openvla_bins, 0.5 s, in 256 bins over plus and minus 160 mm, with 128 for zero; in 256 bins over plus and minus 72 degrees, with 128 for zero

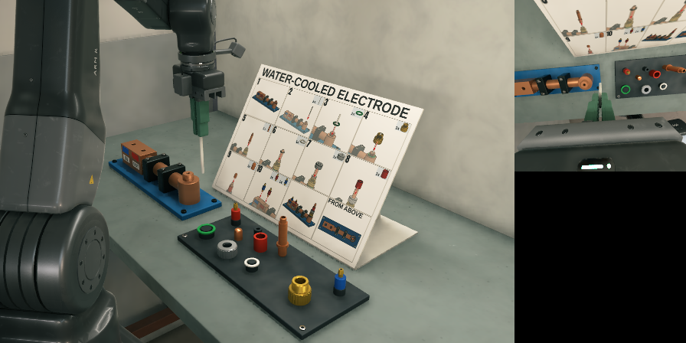R -111 -83 1047, 0 91 42, 63 32 -71, 5. Base. Camera 555, 0 -91 -42

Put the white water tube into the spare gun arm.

105 127 154 128 128 128 0 128 128 128
